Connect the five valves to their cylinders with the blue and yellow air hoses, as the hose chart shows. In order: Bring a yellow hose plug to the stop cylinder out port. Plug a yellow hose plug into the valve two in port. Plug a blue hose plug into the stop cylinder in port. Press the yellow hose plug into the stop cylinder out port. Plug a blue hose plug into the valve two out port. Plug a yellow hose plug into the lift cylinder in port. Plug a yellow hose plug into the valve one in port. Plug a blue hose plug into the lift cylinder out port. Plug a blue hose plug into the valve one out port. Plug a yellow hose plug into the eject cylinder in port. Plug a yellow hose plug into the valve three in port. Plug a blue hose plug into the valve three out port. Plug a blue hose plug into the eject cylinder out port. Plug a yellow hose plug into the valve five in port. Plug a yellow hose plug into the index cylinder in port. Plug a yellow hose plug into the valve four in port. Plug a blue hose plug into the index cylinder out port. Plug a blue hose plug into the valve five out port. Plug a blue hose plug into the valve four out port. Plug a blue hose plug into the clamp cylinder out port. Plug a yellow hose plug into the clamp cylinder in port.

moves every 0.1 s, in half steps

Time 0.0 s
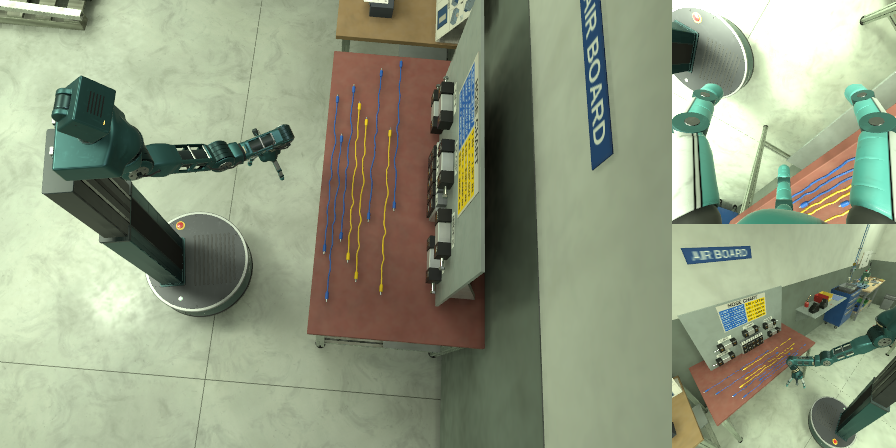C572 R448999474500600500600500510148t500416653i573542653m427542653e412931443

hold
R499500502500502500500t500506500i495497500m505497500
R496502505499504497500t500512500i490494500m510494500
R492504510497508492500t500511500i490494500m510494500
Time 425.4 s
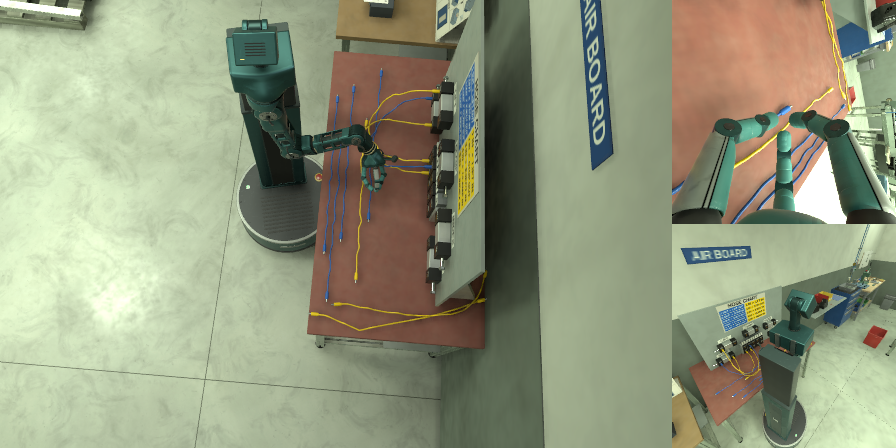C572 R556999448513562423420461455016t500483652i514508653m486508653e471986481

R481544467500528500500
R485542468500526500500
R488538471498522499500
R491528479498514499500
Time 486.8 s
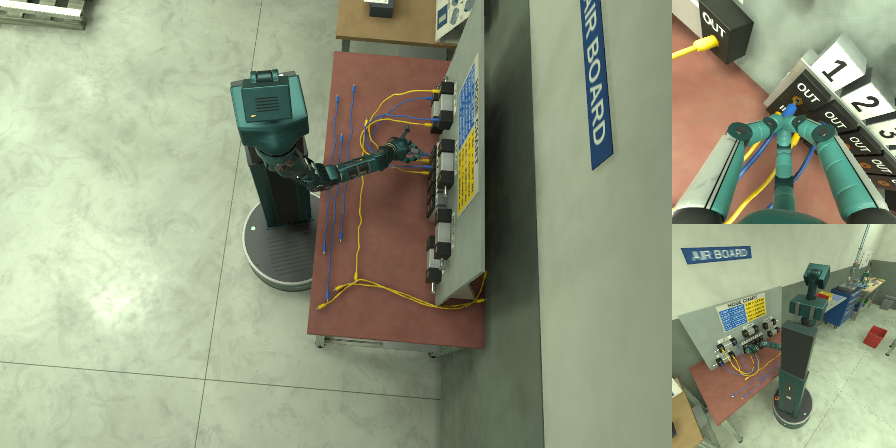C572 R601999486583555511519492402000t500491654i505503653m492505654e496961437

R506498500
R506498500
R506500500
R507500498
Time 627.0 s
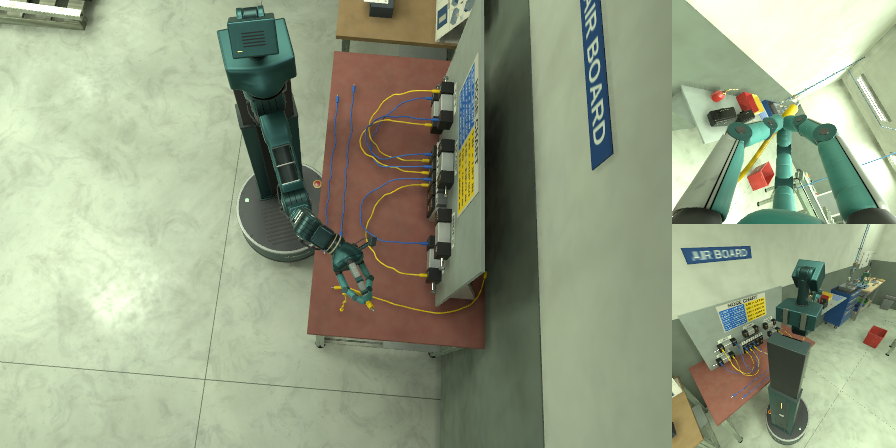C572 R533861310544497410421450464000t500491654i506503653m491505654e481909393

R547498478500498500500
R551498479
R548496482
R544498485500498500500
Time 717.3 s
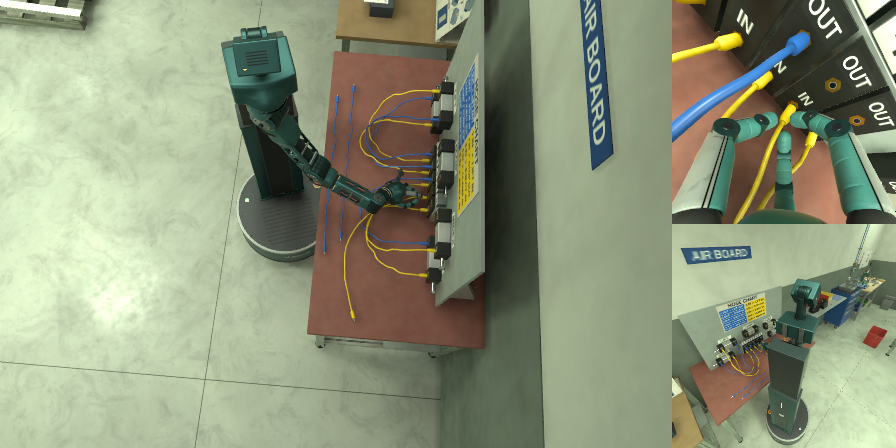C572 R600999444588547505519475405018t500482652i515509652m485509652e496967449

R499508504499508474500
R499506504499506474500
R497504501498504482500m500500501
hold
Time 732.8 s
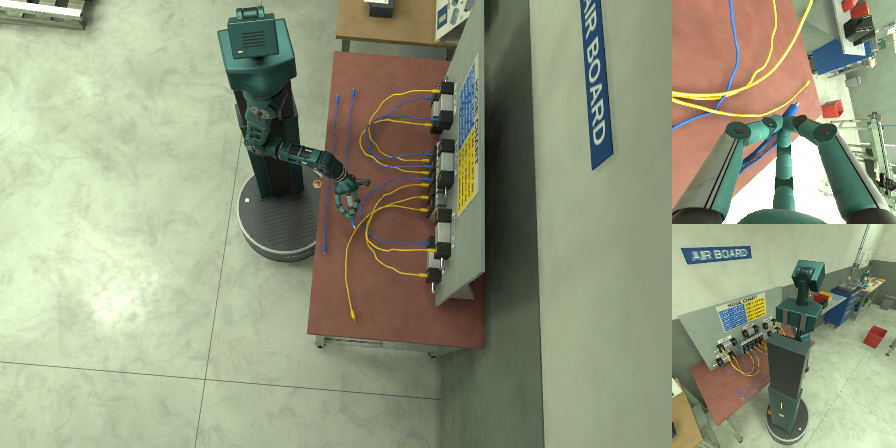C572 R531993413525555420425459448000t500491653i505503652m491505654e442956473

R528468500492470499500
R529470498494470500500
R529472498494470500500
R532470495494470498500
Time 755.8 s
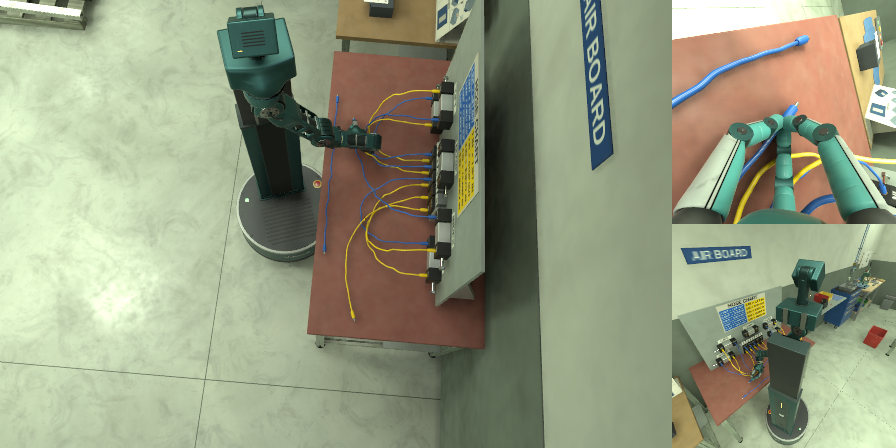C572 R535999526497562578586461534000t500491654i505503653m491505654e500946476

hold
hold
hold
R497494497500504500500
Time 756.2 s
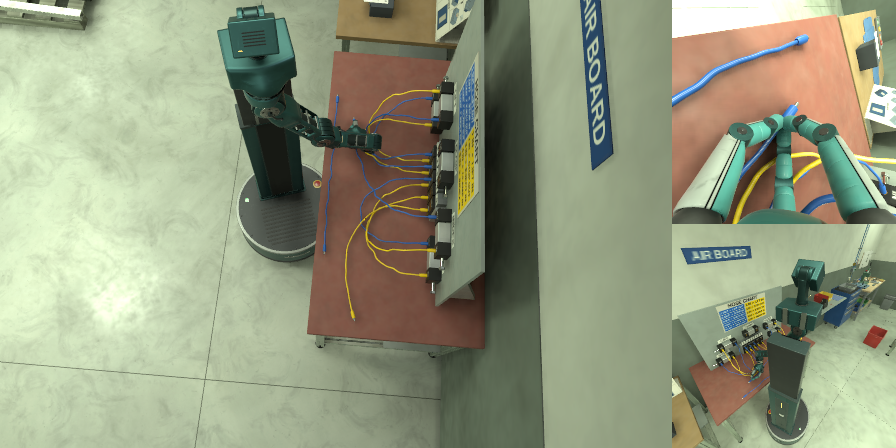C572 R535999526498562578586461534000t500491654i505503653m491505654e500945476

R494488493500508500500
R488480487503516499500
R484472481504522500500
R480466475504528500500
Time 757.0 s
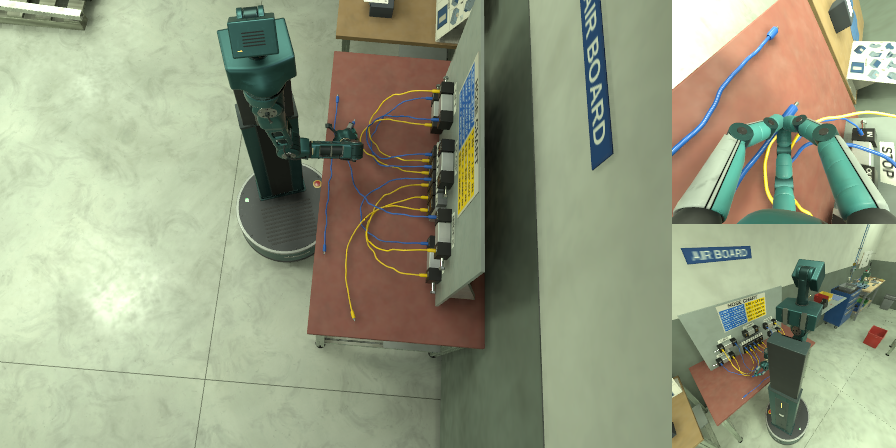C572 R531999516527558576591459499000t500491654i505503653m491505654e469956468

R492468465505534498500
R492468465505534498500
R493468463506534496500
R494468461506534496500
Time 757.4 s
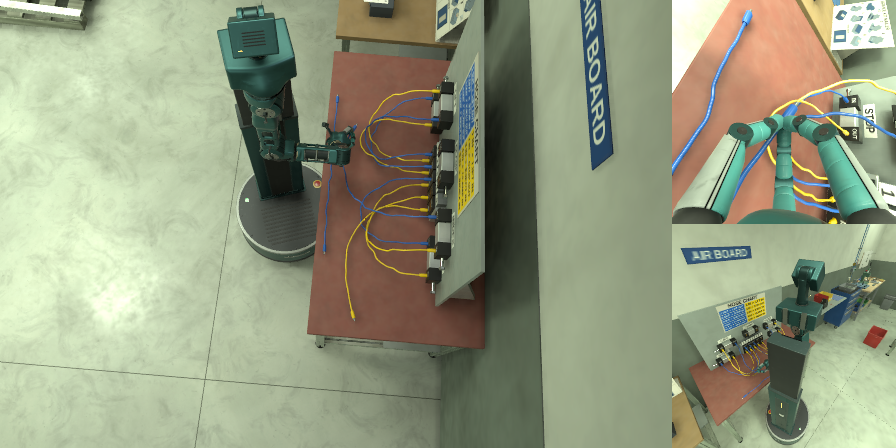C572 R530999508546555569587458475000t500491654i505503653m491505654e455957467

R493470458505534498500
R495468457503532497500
R500466457503534497500
R511464455503536497500
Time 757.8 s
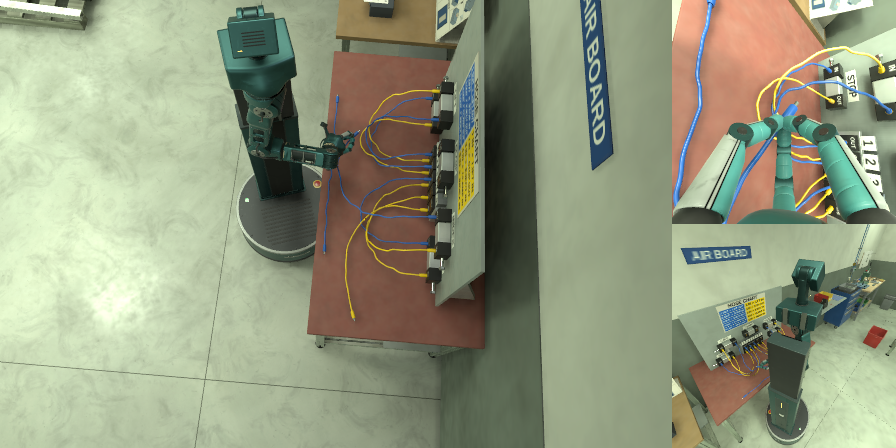C572 R530999499563553557578458453000t500491654i505503653m491505654e444956469

R518464453504536495500
R528462451502538494500
R535464449502538494500
R538464446501536496500
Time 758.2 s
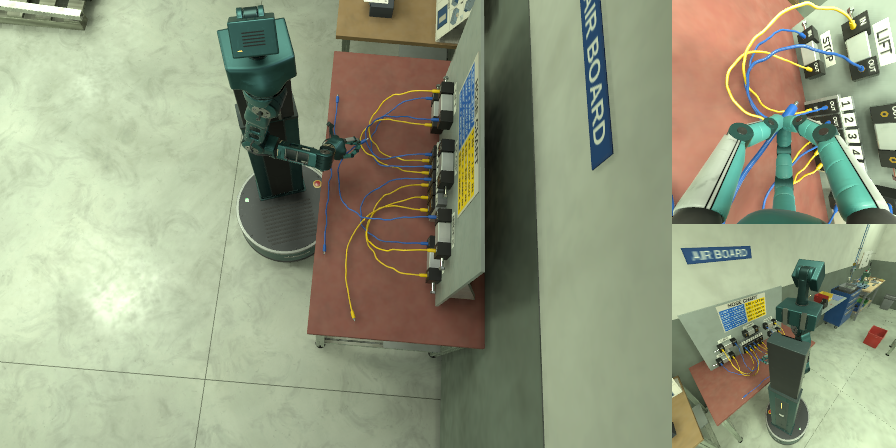C572 R537993488578549539561457434000t500491654i505503653m491505654e439955472

R541466445501534496500
R542470443501532496500
R542476443501530496500
R540480443501526498500
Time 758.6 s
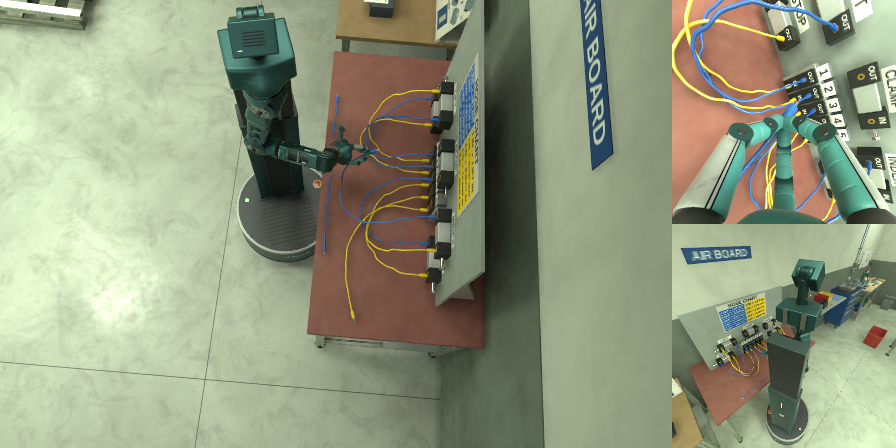C572 R545987477585548523546456422000t500491654i505503653m491505654e442955473

R539486444500522500500
R540488443500520500500
R541490439500518500500
R543490440499518502500
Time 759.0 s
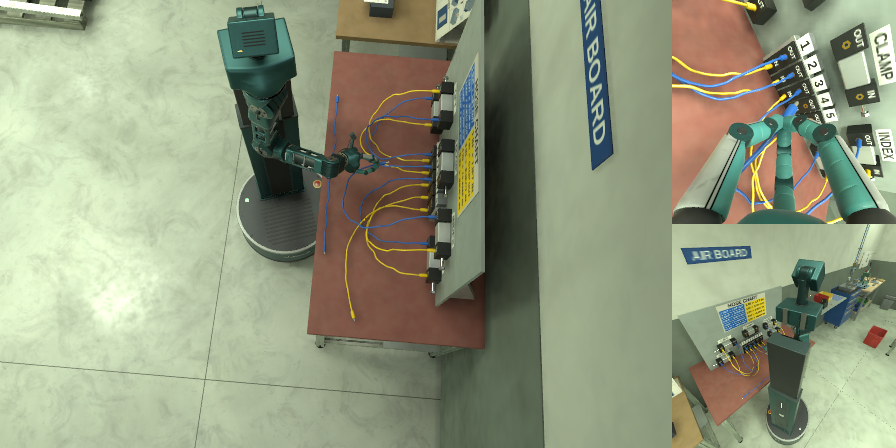C572 R553985464587548510534457416000t500491654i505503653m491505654e449957471

R544490438499516504500
R546492437499514504500
R547496435500514504500
R542496441500512504500
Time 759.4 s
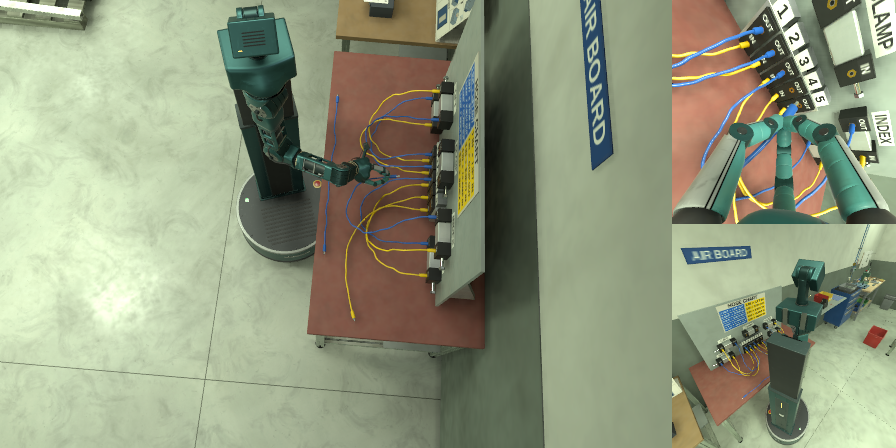C572 R564983449586550500525457413000t500491654i505503653m491505654e460957466

R537496450499508504500
R527498465499506504500
R516498476
R506500490
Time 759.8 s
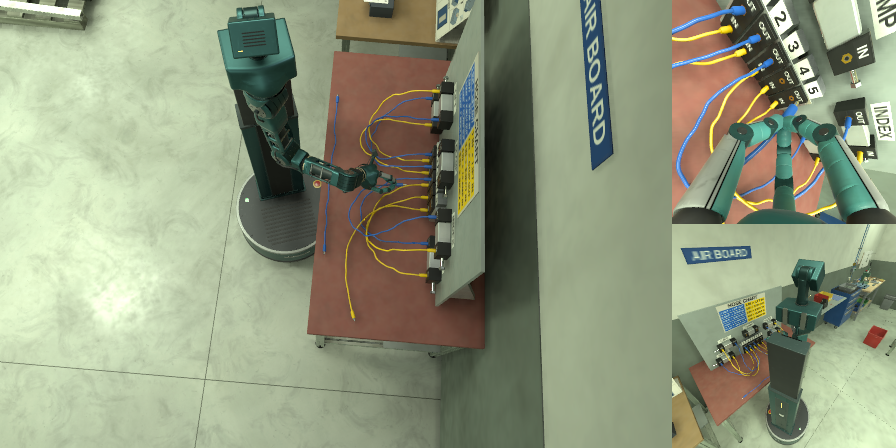C572 R569983442585552497523457412000t500491654i505503653m491505654e467956461

hold
hold
hold
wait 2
R500502500
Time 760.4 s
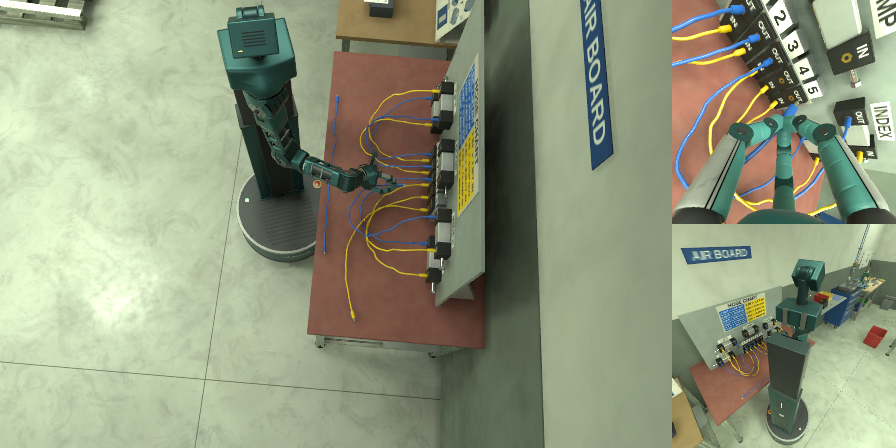C572 R569983442585552497523457412000t500491654i505503653m491505654e468956461

R500512500e500514500
R500530500e500532500
R500542500e500544500
R500542500e500544500
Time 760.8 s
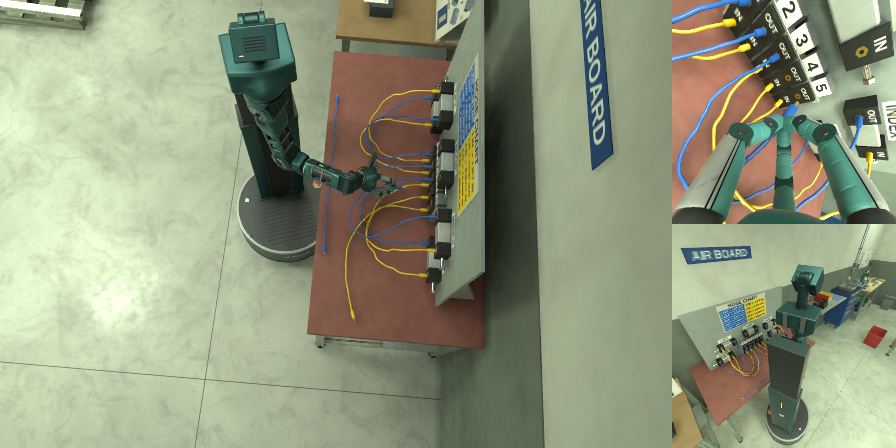C572 R569990442585552497523457412000t500491654i505503653m491505654e468962461

R500532500e500534500
R500516500
hold
hold
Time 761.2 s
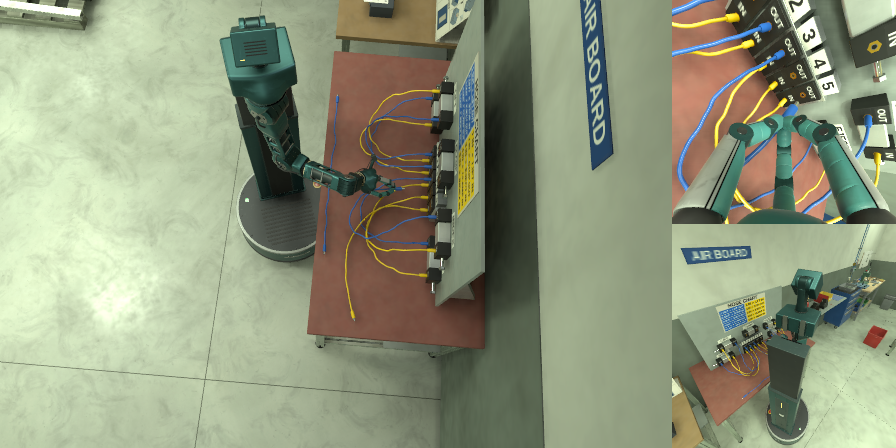C572 R570993442585552497523457412000t500491654i505503653m491505654e468966461

hold
hold
hold
hold
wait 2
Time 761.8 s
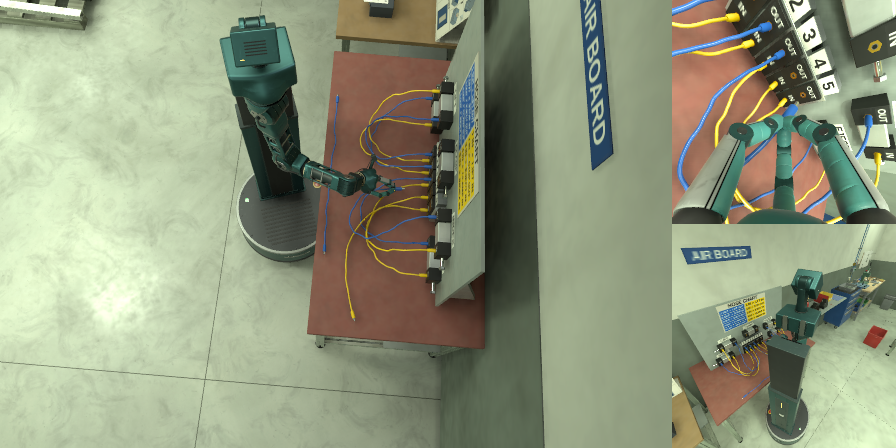C572 R569993442585552497523457412000t500491654i505503653m491505654e468966461

R506502496
R514504491501500503500
R526508482500502504500
R537512476500502506500
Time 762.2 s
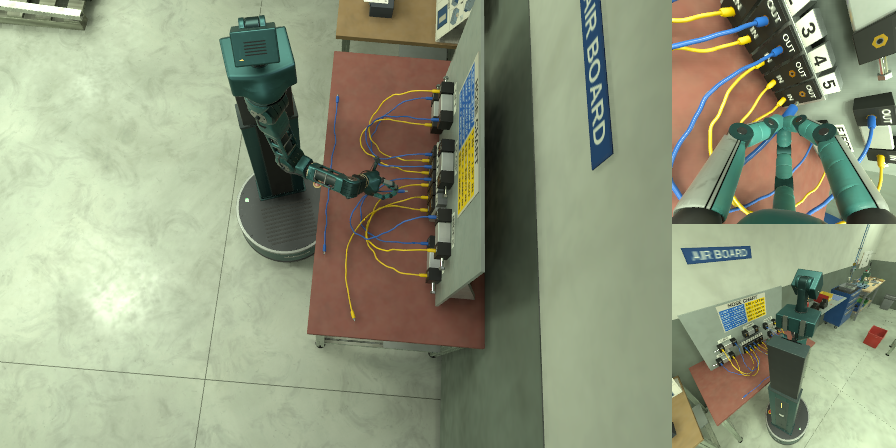C572 R573994439584554496523458412000t500491654i505503653m491505654e471965459

R545518473500502506500
R548520470502502507500
R545520473
R541518477500502504500
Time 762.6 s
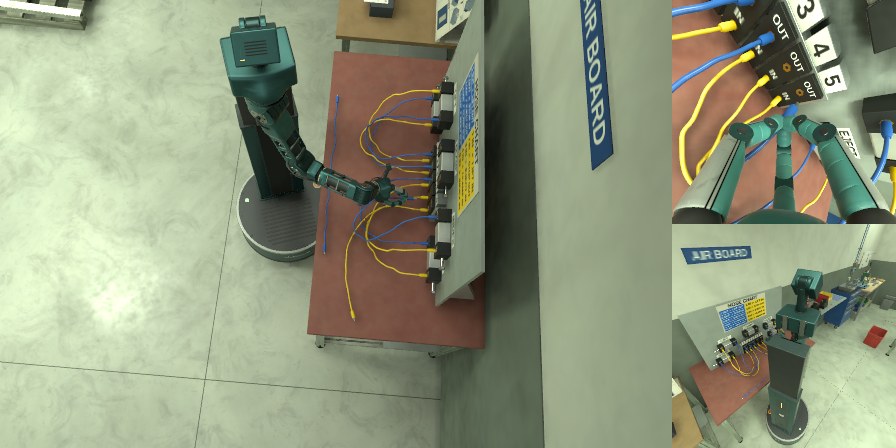C572 R583998434582557496523459412000t500491654i505503653m491505654e481963454

R535518482500502504500
R532518485500502504500
R528520489
R526520495
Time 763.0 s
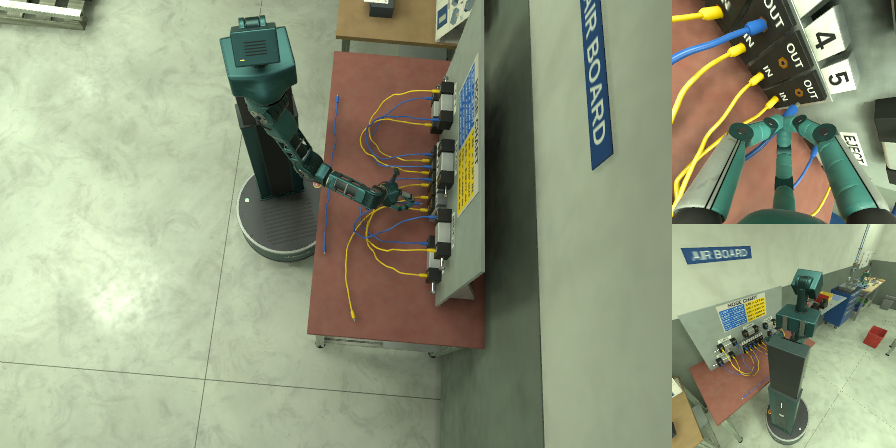C572 R590999431581559495524460411000t500491654i505503653m491505654e489959450

R518520498
R513516499
R507512498
R503506499
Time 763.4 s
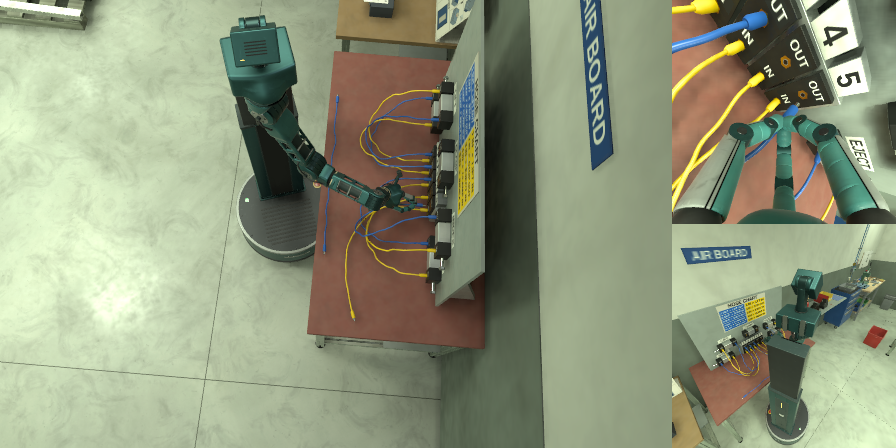C572 R592999431581559495524460411000t500491654i505503653m491505654e492958449

hold
R500500500
hold
hold
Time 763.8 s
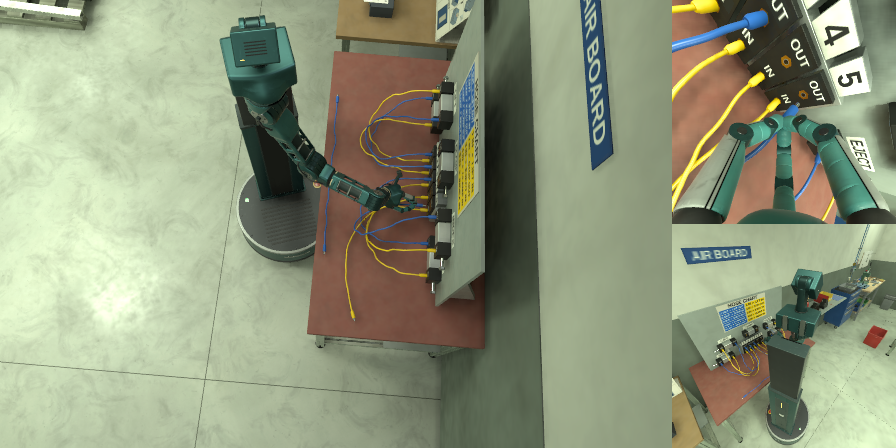C572 R592999431581559495524460411000t500491654i505503653m491505654e492958449

R509498499499498502500
R515496500500496504500
R519496501502496507500
R517496500502498507500
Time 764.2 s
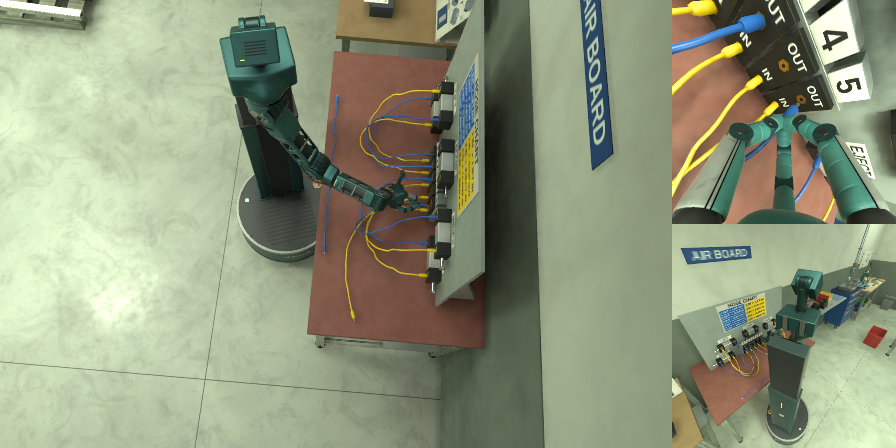C572 R595999431579562497527461412000t500491654i505503653m491505654e496956447

R513498501500498504500
R509498499
R506500500
R506500500
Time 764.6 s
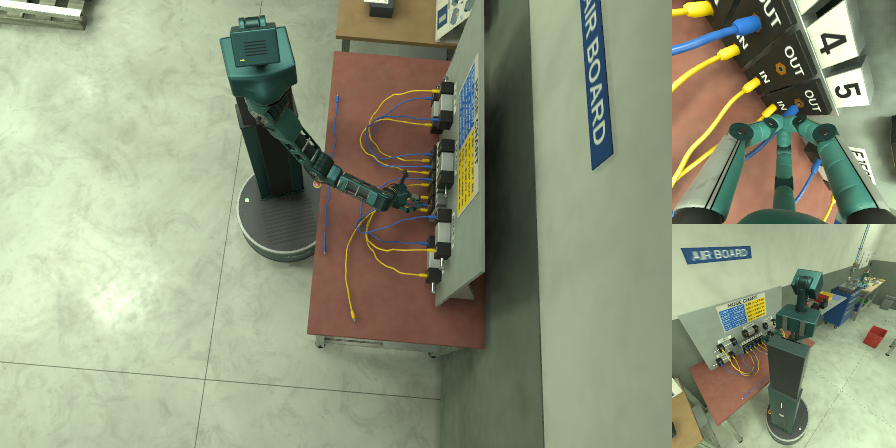C572 R597999431578563497528462412000t500491654i505503653m491505654e499954446

R506500500
R506500500
R508500501
R509500499
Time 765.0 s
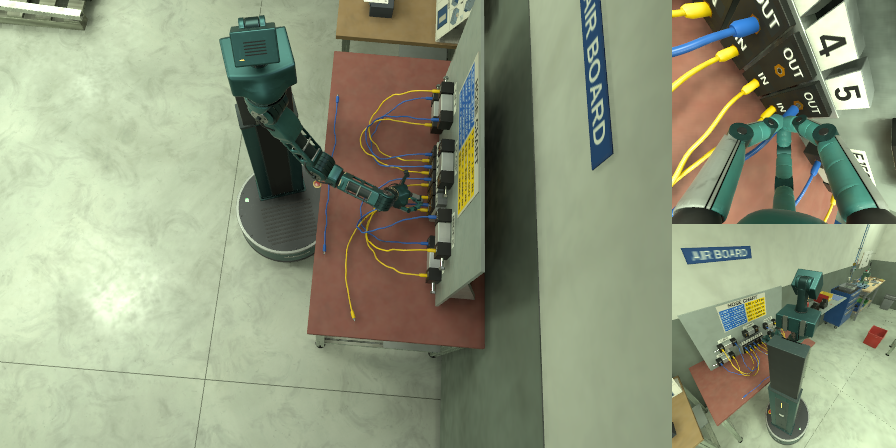C572 R598999431578563497528462412000t500491654i505503652m491505654e500953446

R509498499
R512498498
hold
hold
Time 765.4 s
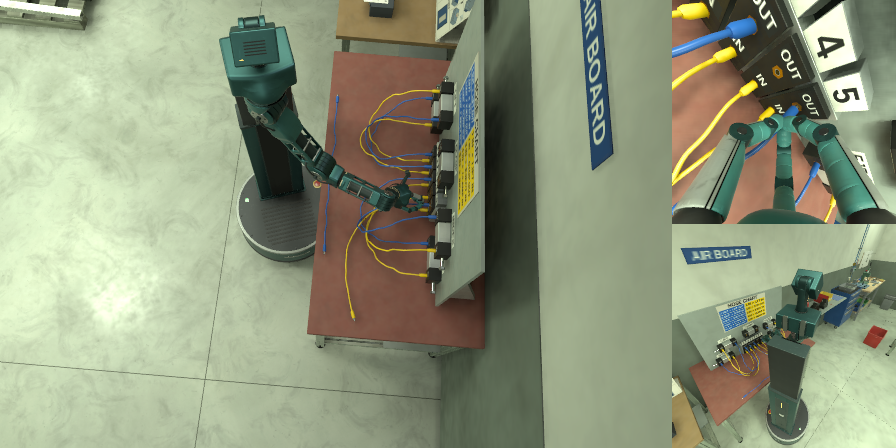C572 R599999431578563497528462412000t500491654i505503652m491505654e501952446

hold
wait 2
R502500501500500500500
hold
hold
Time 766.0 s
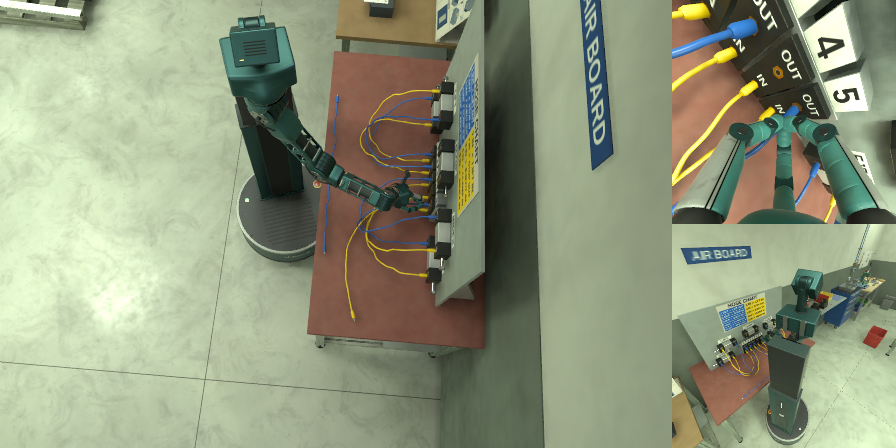C572 R599999431578563497528462412000t500491654i505503653m491505654e501952446

hold
hold
R503500497t500508496i495497497m508495495
Rt500500497i502501498m501499497
Rt500493498i508505500m495503498
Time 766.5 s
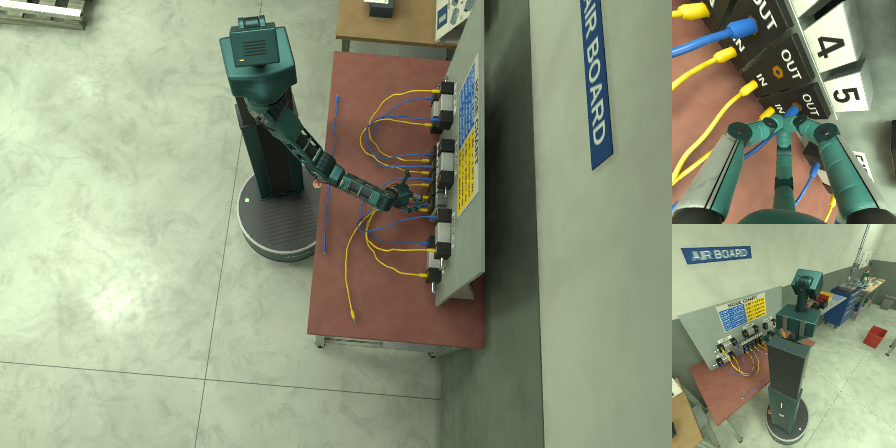C572 R599999431578563498528462412002t500490653i506503652m490506653e501952446

Rt500492499i509505500m494503499
Rt500492499i508505501m494503499
Rt500496500m497502501
Rt500499500m499501500
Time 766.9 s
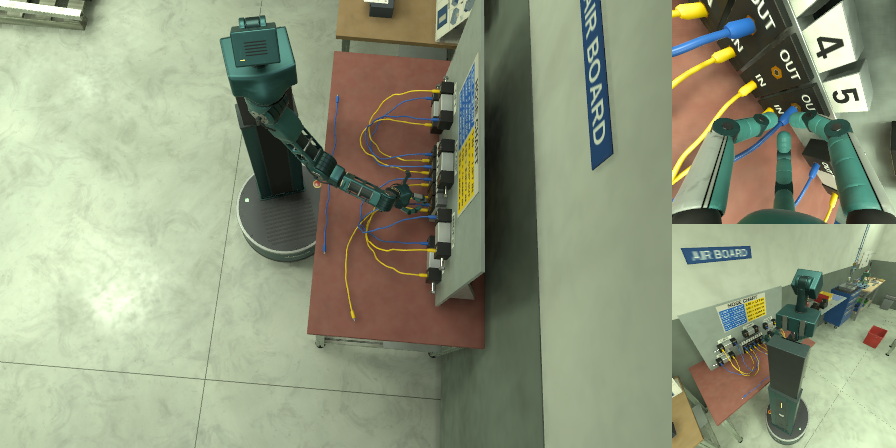C572 R600999431578563497528462412018t500482652i515508652m485509652e501952445

hold
hold
R498500499
R496500499499502491500
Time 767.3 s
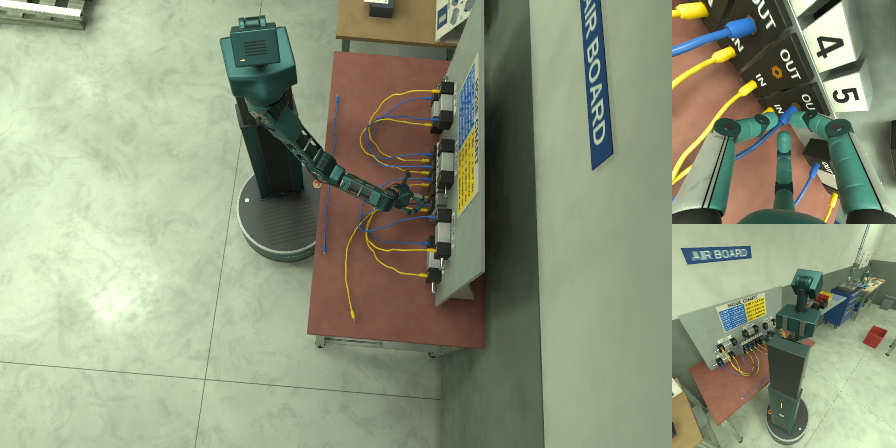C572 R600999430578562497528462412018t500483652i515509652m485509652e501952446

R496504499498502482500
R496506499498502478500
R497504497499502476500
R497506497497502475500
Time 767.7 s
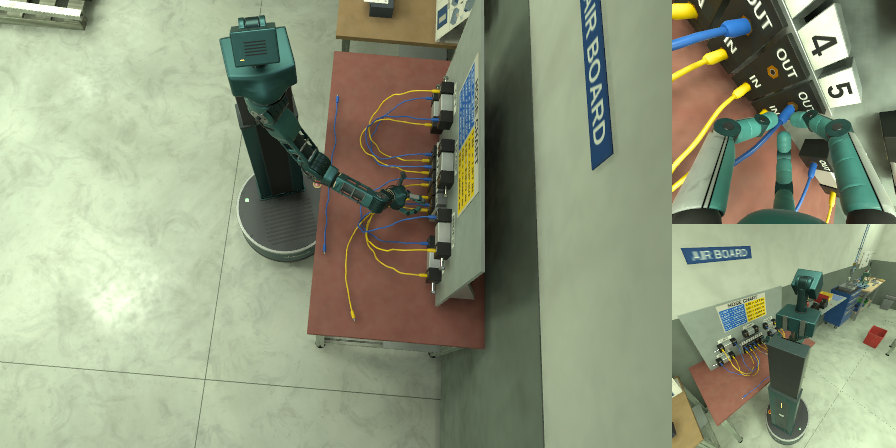C572 R599999430587549495520457412018t500483652i515509652m485509652e496955447

R496506499497502475500
R498506499499502476500
R499506497498502478500
R499506497498502484500
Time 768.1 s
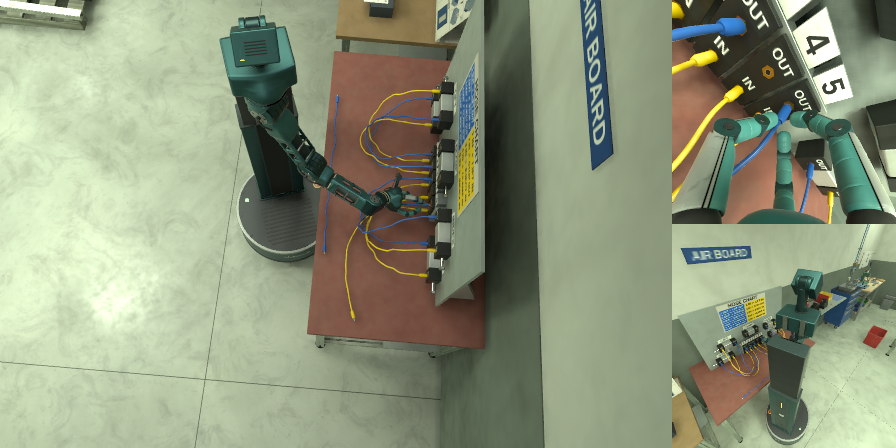C572 R599999429594534493511453412018t500483652i515509652m485509652e492957448

hold
R500500500501500498500
Rt500501500i499500500
Rt500505500i496498500m504498500
hold
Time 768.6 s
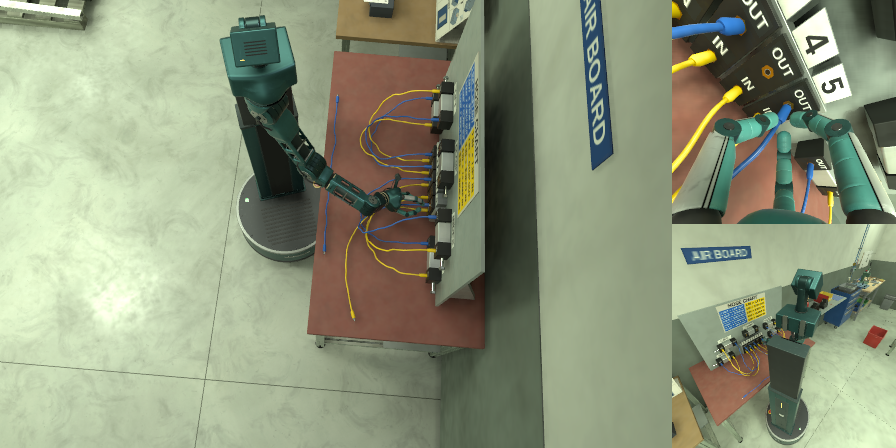C572 R599999429595532493510453412018t500483652i515509652m485509652e492958448

Rt500505500i496497500
Rt500502499i497498499m502499499
Rt500509496i489494494m510494495
Rt500501500i499499500m502499500
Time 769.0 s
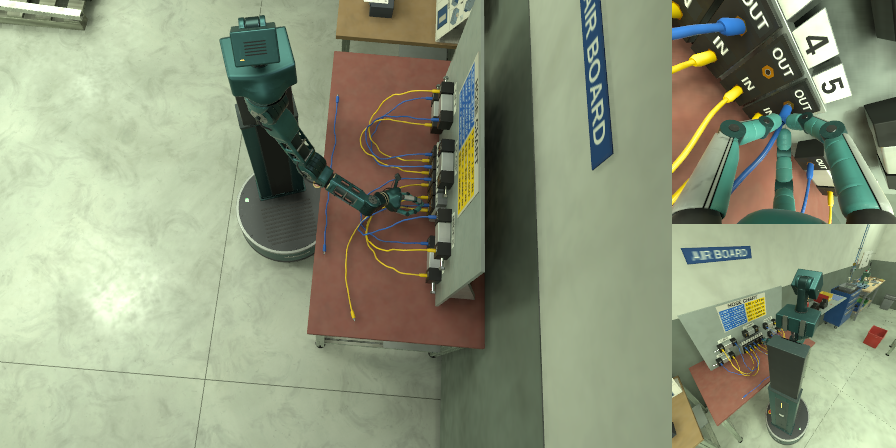C572 R599999430595532493510453412006t500488652i509505651m490506651e492958448

Rt500506497i494497497m506496497
Rt500512494i490494494m513492492
Rt500515492i486492490m516491489
Rt500512494i490494494m514492492
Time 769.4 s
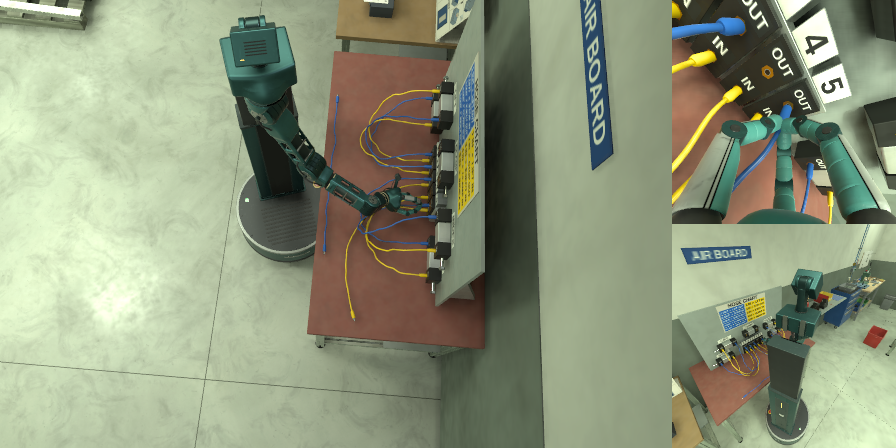C572 R599999429595532493510453412000t500490652i503502648m491505651e492958448

Rt500510495i493496496m512493493
Ri495497496m510494494
Rt500508496i497498497m508495495
R503500499t500507497i498499498m507496496
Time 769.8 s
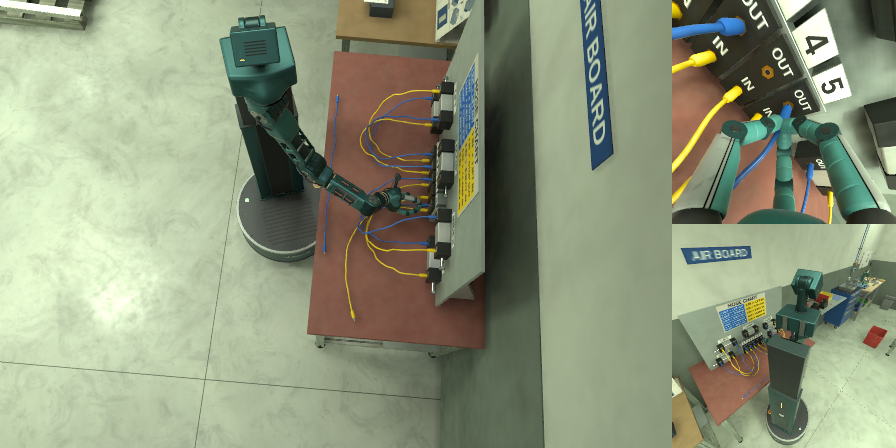C572 R599999429595532493510453412000t500490652i503502649m491505651e492958448

R508500501i498499499
R511500500i497498499m508495496
R513498499t500505497i499500500m505497497
R518498498t500505498i500500501m505497498
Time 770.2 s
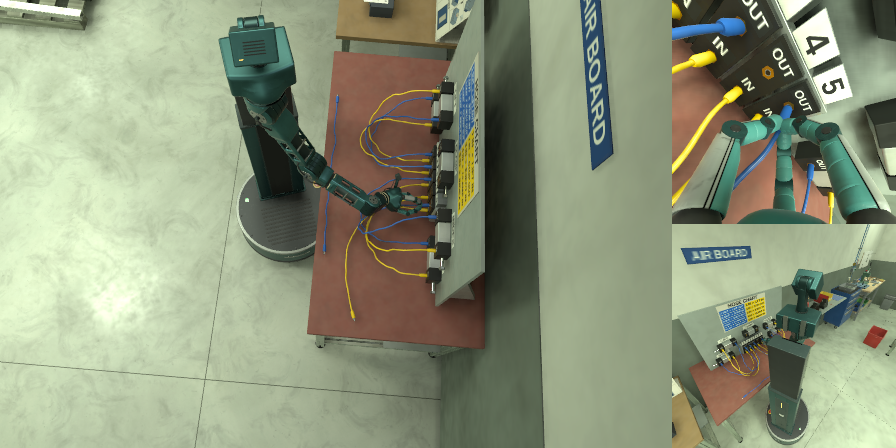C572 R599999430594532493510453412000t500489652i503502648m491505651e493957448

R522498498
hold
hold
hold
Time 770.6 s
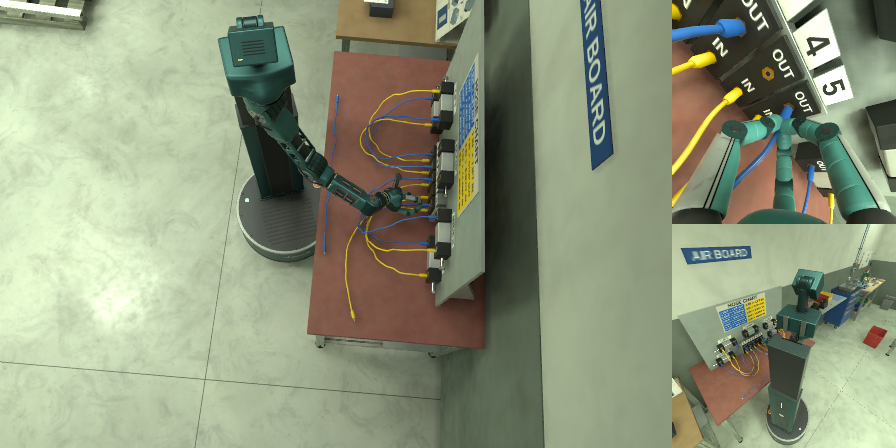C572 R600999430594533494510453412000t500489652i502501648m491505651e494957447

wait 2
R521498495
R525498497
hold
R522496498
